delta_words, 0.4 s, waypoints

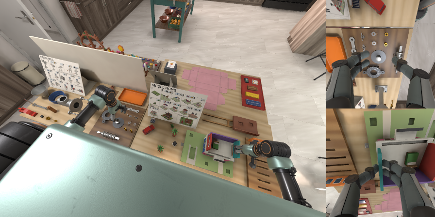R 453 726 131, -1 99 14, -96 -5 29, 2, tips 0 -10 145, 12 9 147, -12 9 147. L -284 686 352, 0 100 0, -34 0 -94, 50, tips 0 34 145, 12 -33 147, -12 -33 147. Base. Camera 888, 0 86 51, 100 0 0

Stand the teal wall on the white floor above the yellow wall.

R left 1 down 7 near 3 tipaway 0 close 2t500517492i500487494m500487494 L right 0 tipaway 0 open 1t500501500i500500500m500500500 B500500500
